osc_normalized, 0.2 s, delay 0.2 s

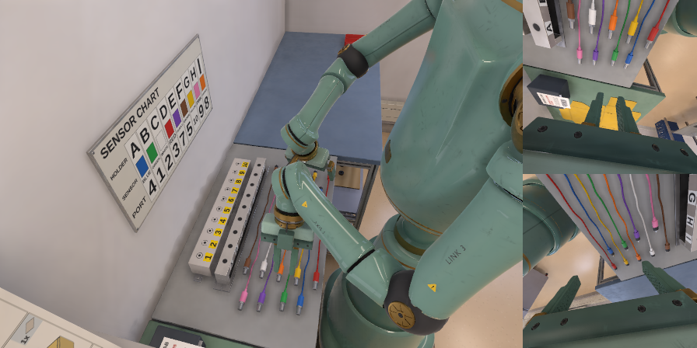R 306 -117 165, -18 -34 -92, 96 -28 -8, 110. L 329 215 179, 0 42 -91, -100 0 0, 24. Base. Camera 269 549 836, 20 -67 -72, -97 -24 -5

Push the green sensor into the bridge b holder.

[0.040, -0.090, 0.020, -0.123, -0.026, 0.137, -1.00, 0.000, 0.000, 0.000, 0.000, 0.000, 0.000, 0.57, 0.000, 0.000, 0.000]
